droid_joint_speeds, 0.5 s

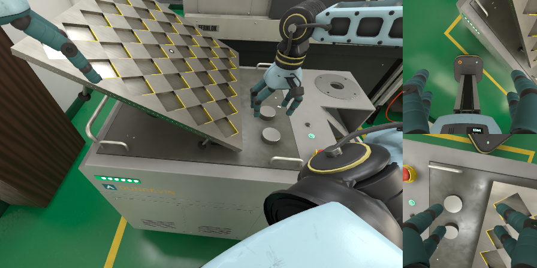R joints 37 123 -43 122 -68 77 133, 307 -462 1071, -1 1 -100, 57 82 1, 74, tips 19 -45 131, 19 45 131, -19 45 131, -19 -45 131. L joints 125 7 -84 71 -59 109 -19, 411 -20 1288, 0 0 -100, 0 -100 0, 112, tips 19 66 131, 19 -66 131, -19 -66 131, -19 66 131. Torso joints 748. Camera 112 -51 1444, 50 -41 -77, -63 -77 0

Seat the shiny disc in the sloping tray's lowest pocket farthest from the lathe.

[-0.22, -0.22, -0.34, -0.31, -0.21, -0.42, 0.18, 0.33, 0.000, 0.000, 0.000, 0.000, 0.000, 0.000, 0.000, 0.000, 0.000, 0.000, 0.000, 0.000, 0.00, 0.00, 0.00, 0.01, 0.00, 0.00, 0.00, 0.00, 0.000, 0.000, 0.000, 0.000, 0.000, 0.000, 0.000, 0.000, 0.000, 0.000, 0.000, 0.000, 0.000]
